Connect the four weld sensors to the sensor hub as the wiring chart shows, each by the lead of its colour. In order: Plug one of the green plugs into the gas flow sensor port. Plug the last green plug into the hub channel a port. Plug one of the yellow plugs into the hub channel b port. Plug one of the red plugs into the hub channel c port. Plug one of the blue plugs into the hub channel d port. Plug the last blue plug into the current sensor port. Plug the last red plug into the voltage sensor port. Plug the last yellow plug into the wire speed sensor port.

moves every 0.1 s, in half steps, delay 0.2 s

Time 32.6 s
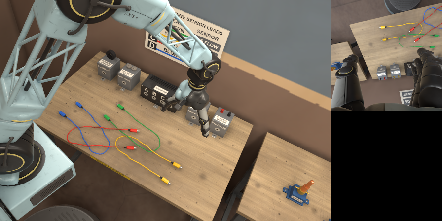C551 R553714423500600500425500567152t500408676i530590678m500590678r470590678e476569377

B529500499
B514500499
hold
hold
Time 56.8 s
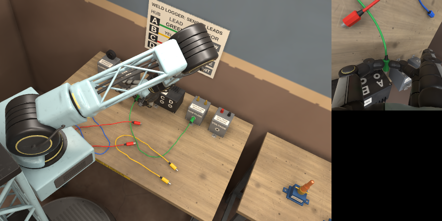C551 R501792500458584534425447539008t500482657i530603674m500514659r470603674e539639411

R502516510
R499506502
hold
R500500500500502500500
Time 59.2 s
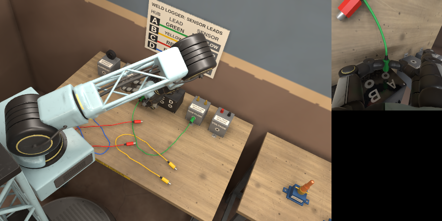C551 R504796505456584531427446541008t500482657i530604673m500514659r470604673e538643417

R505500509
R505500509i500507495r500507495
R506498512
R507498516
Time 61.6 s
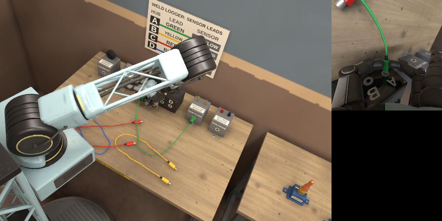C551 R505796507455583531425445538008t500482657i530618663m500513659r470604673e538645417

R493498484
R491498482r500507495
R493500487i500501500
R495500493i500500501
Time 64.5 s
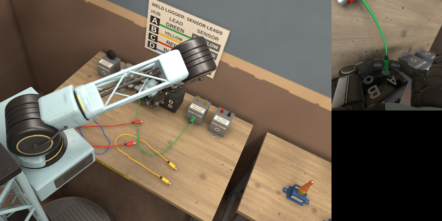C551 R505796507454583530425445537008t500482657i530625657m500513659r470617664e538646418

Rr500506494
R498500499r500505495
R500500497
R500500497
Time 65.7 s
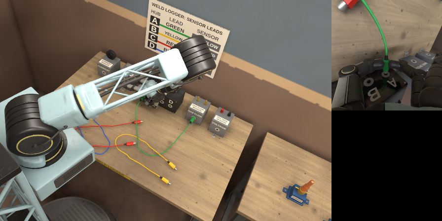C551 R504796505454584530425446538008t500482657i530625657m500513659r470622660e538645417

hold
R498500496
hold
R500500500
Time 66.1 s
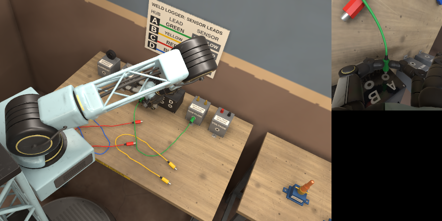C551 R503796503454584530425445538008t500482657i530625657m500513659r470622660e539644416

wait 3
R500498503
R501498506499504502500
R504496508499506502500
R504498508
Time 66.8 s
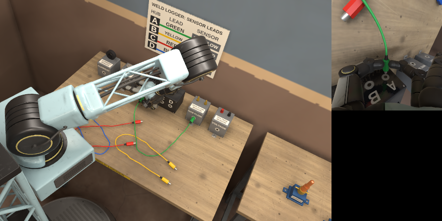C551 R503796504454584530425445538008t500482657i530625657m500513659r470622660e539644416

R505498509
R505500509
R505500509
R504500508
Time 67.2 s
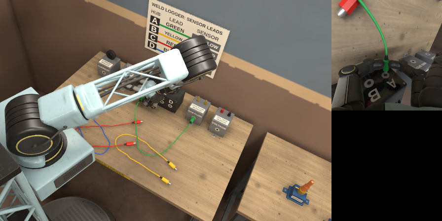C551 R504796505454584530427445540008t500482657i530625657m500513659r470622660e538645417

R504500508
R505498509
R505498509
R505498509
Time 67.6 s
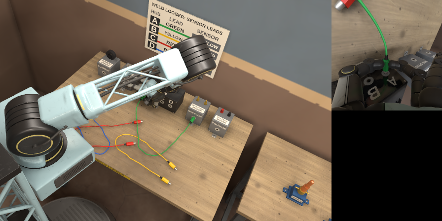C551 R505796507454584530427445540008t500482657i530625657m500513659r470622660e538645418

R507498511
R507498513
R507498513
R509498515
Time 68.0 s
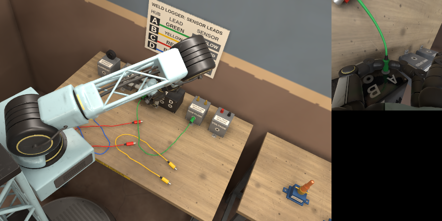C551 R506796509454583530427445540008t500482657i530625657m500513659r470622660e538646419

R509498518
R510498519
R509498515
R500500500500500500500
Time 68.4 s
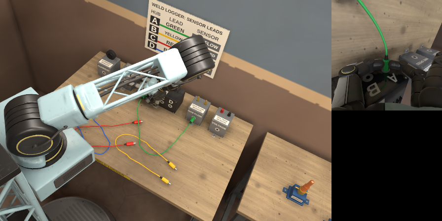C551 R506796510454583530427445540008t500482657i530625657m500513659r470622660e538646419

hold
hold
hold
hold
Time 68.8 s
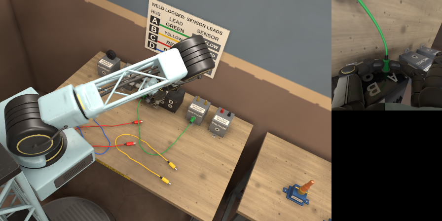C551 R507796510454583530427445540008t500482657i530625657m500513659r470622660e538646419

hold
R500498500500502500500
R500498497
hold
R498498496
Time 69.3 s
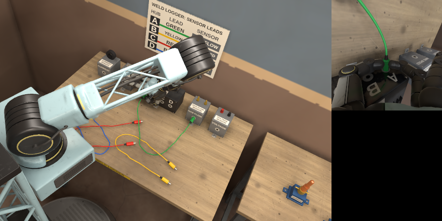C551 R507796510454583530427445541008t500482657i530625657m500513659r470622660e538646419

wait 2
Rt500509495i500501499m500485491r500503497
Rt500500499i500501500m500499500r500501500
R501496496t500499500m500501500
R501494496t500499500r500501499
R505488491t500499500i500501499r500500501
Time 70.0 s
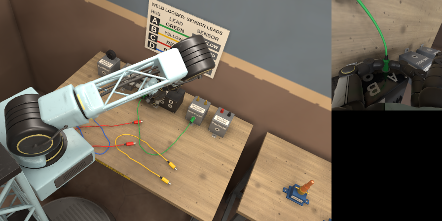C551 R507796510454583530427445541009t500481657i530624657m500514660r470621660e538646419

R508476484500500497500t500499500m500501500r500501500
R505456465496500492500t500495500m500506500
R499444445491504485500t500492500m500509500r500504497
R506454423490522481500t500494500m500508500
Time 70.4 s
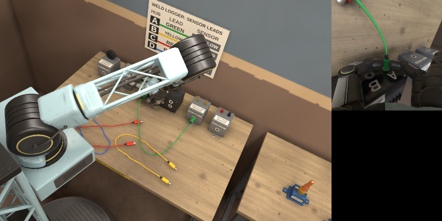C551 R508792507455584530426446541011t500480657i530623658m500515660r470619662e537639416

R522470407488542483500r500504497
R536486398489556486500
R542494400490560487500
R544498402490560490500t500500501i500502498
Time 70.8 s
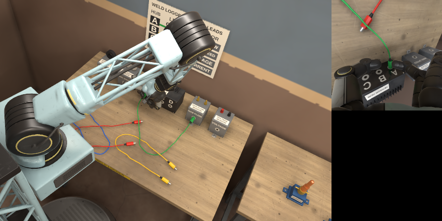C551 R511784490472591531432459560026t500474657i530623658m500523660r470624658e530619410

R545500403489562491500r500501499
R544500402488562493500
R544500402488562493500
R545500403485562493500i500503497r500502498e482472493
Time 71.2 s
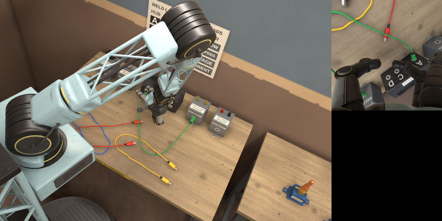C551 R521783469494594533464467587027t500474658i530623659m500524660r470623658e527610404

R545500403485562496500e480476502
R545502403485560496500e480478509
R543502403484560497500e479482516
R543510403484562500500e484490523
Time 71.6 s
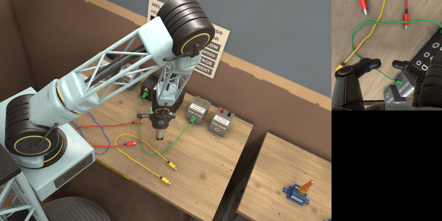C551 R531783448510597523506476597026t500474658i530622659m500524660r470623659e524605401

R545518403486562501500e490502528
R543528412486556501500e500516531
R537534422487550503500
R527532442490538502500
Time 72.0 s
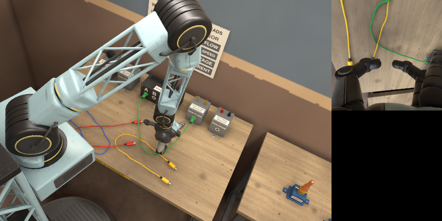C551 R541787424516598506552486584026t500474658i530622659m500524660r470623659e523605403

R519526461493526502500
R511512483
R501504496
hold
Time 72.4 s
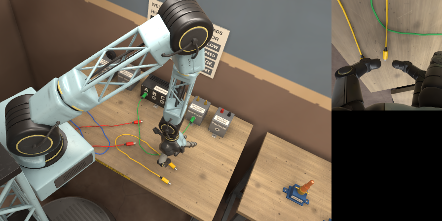C551 R546792415515599498569491572026t500474658i530622659m500524660r470623659e525609406

hold
hold
R502518504
R502536507499498502500
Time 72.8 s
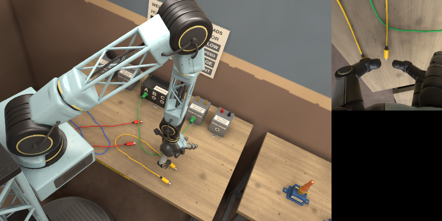C551 R545792415515599498569491572026t500474658i530622659m500524660r470623659e525609407

R502548507499496502500
R501548506
R499542502
R500534500
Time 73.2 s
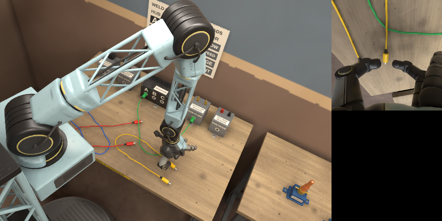C551 R546800416514599497568492573026t500474658i530622659m500524660r470623659e530618408

R499520502
hold
hold
hold
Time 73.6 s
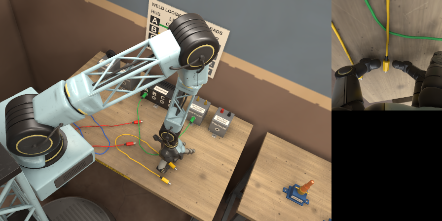C551 R546805416515599497567492573026t500474658i530622659m500524660r470623659e533622408

hold
Rt500504500i500502498m500497500r500502498
Rt500505500m500495500
hold
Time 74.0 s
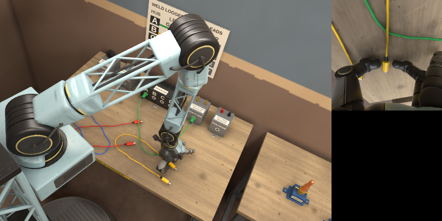C551 R546805416515599498567492573026t500474658i530622659m500524660r470623659e533622407

Rt500504500i500503497m500495500
Rt500503500m500495500
Rt500503500m500495500
Rt500500499m500499500
